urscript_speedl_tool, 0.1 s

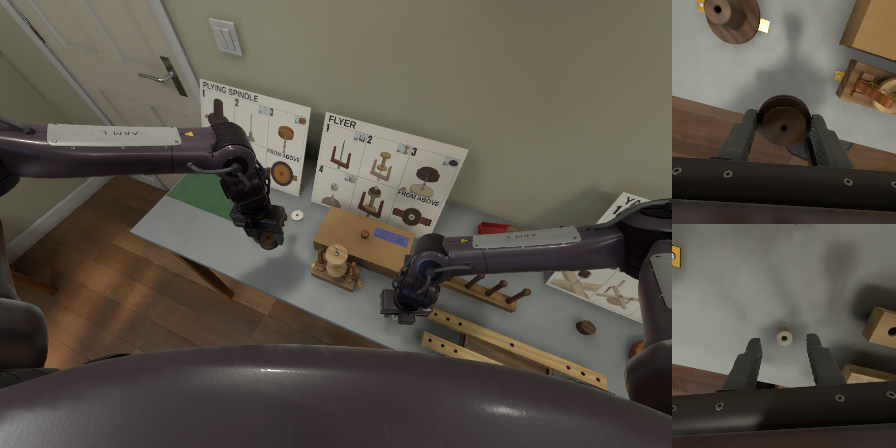R 162 710 172, 0 100 0, 100 0 -6, 44. L -170 580 327, 0 100 0, 98 0 -20, 52. Base. Head 3 57. Camera 751, 0 84 54, 100 0 0

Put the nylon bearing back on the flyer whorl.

speedl(in_tool([0.000, 0.000, 0.000, 0.00, 0.00, 0.00]), a=5) # right
rq_move(153) # right
speedl(in_tool([0.011, 0.147, -0.075, 0.04, 0.01, -0.03]), a=5) # left
rq_move(158) # left
set_base([0.000, 0.000, 0.00])
set_head([0.00, 0.00])
